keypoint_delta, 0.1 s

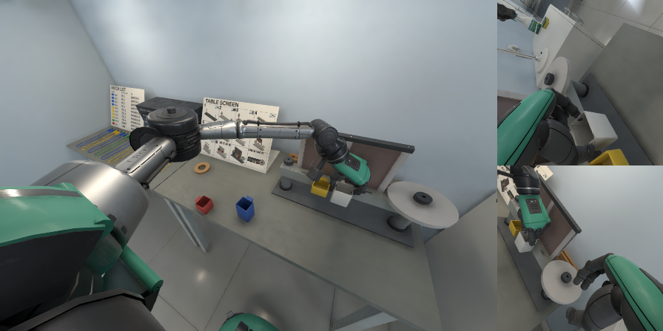R 434 265 151, 0 98 17, -3 -17 98, 35, tips 15 22 125, 24 72 126, 6 72 125, -10 40 66, -21 39 59. L 263 407 336, 12 96 26, -86 -4 51, 25, tips 15 -20 124, 15 -74 126, 6 -45 64, -10 -43 56, -21 -42 51. Base. Head 32 34. Camera 548, -5 65 75, 100 8 0

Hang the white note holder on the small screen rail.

Rt500500500i500500500m500500500l500500500 L500503499513500493488499508t500493499i500508499m500500500r500500500l500500500
